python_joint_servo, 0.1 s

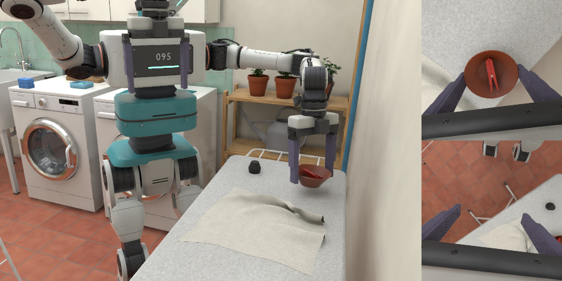R joints 129 27 -93 101 -53 97 -105, 363 -83 1166, 0 0 -100, 0 100 0, 128. L joints 86 46 -86 85 83 -85 36, 562 278 931, 14 0 -99, 5 100 0, 103. Torso joints 371. Camera 1225 -338 1345, -85 40 -35, 42 91 1
right.servo_j([2.251, 0.477, -1.631, 1.765, -0.927, 1.698, -1.830])
right.gripper.move(0.128)
left.servo_j([1.508, 0.803, -1.500, 1.475, 1.444, -1.482, 0.625])
left.gripper.move(0.103)
torso.move(0.371)

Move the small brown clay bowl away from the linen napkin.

right.servo_j([2.245, 0.480, -1.635, 1.778, -0.934, 1.688, -1.825])
left.servo_j([1.489, 0.924, -1.498, 1.608, 1.446, -1.477, 0.637])
left.gripper.move(0.097)
torso.move(0.376)
